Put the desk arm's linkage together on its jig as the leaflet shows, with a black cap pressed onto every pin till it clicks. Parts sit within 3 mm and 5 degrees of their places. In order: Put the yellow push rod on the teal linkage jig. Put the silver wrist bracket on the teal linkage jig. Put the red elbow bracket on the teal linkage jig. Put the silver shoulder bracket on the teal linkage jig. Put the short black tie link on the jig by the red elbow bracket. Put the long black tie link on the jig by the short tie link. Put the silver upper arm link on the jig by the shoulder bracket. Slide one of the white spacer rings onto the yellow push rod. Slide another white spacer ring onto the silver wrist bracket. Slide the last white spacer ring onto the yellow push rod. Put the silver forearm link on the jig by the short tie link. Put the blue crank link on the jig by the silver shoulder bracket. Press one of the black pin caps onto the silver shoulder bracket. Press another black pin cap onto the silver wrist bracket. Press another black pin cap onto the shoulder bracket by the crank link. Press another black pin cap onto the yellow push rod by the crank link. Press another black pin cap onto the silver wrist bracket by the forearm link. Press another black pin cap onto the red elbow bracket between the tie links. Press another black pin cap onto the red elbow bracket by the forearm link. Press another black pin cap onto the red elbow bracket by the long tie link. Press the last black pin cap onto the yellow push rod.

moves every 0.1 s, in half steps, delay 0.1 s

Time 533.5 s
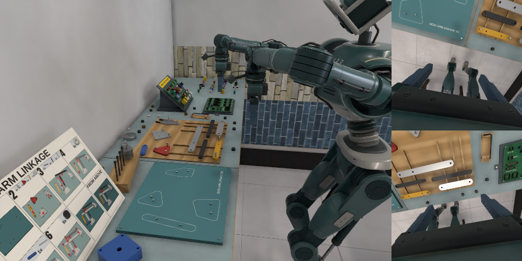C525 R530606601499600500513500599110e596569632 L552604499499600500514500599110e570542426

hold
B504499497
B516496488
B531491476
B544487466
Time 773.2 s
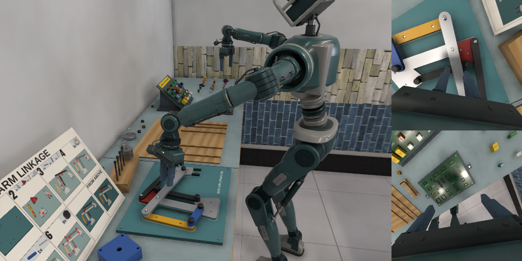C525 R548606703500600501553500585110e623568705 L472649467487598489439501579032e546563468

B502496438
B502495431
B503495429
B503495431
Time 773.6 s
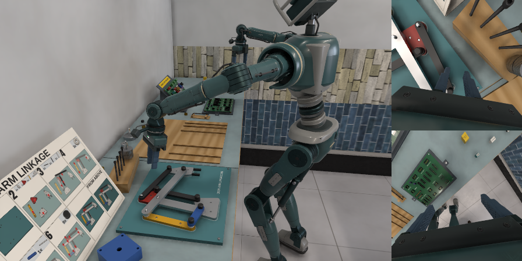C525 R573606718500600501568500573110e649568705 L455649501485598491455501589032e526563489

B502496438
B502496449
B502497462
B501499477
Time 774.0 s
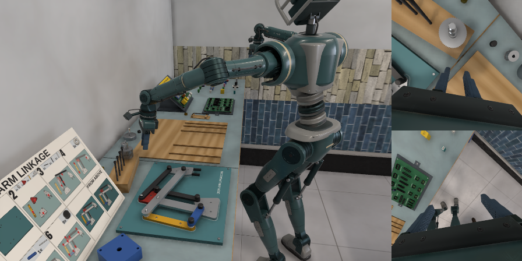C525 R599606727500600501580500560110e670568702 L445649534484598494471501596032e514563508

B500500490
B500499488
B502498474
B503498457
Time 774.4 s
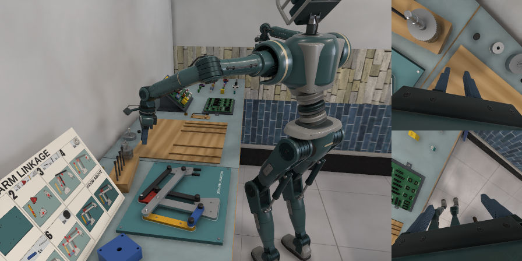C525 R606606728500600501582500557110e676568700 L442650543483598495475501597032e510563514

B504498444
B504497435
B504496431
B504496430
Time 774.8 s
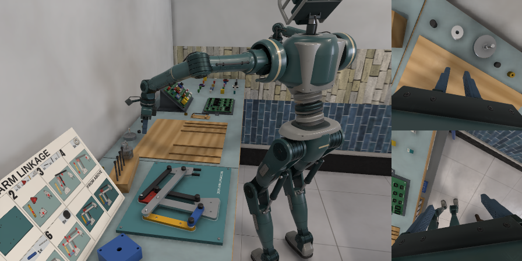C525 R632606732500600501591500542110e697568691 L439649577483598498492501600032e500563539

B504497433
B504497440
B503498452
B502498465
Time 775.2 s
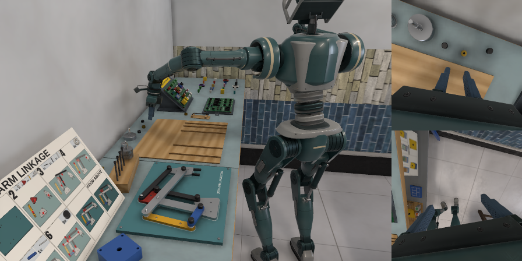C525 R661606731500600501597500523110e716568679 L442649616483598501511501599032e495563564

B501499481
hold
hold
hold
